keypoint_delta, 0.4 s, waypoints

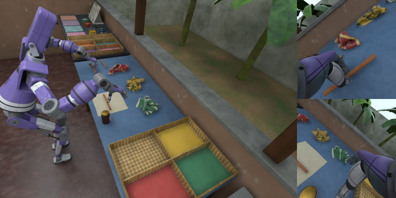R -137 762 844, 0 100 0, 80 0 60, 96, tips 15 -12 123, 21 106 124, 4 106 125, -13 107 122. L -494 986 1569, 0 100 1, -93 0 -37, 12, tips 16 -32 124, 20 -59 126, 4 -59 125, -13 -57 121. Base. Camera 1025, 7 66 75, 99 -11 0

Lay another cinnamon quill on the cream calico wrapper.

R500501500t500500500i500500500m500500500r500500500 L503482489512500505489500496t501486496i500509497m500503499r500500501 B500500500
